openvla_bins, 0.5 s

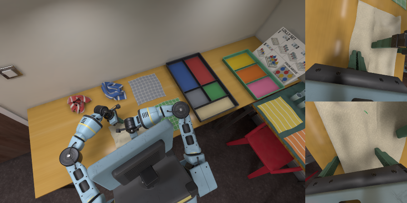R -140 234 1123, -4 46 89, -41 -82 41, 108. L -226 149 1160, 48 43 77, 35 71 -61, 3. Base. Camera 1943, 4 -46 -89

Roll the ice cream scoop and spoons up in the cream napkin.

130 132 126 128 128 128 251 128 128 128 128 128 128 15 128 128 128
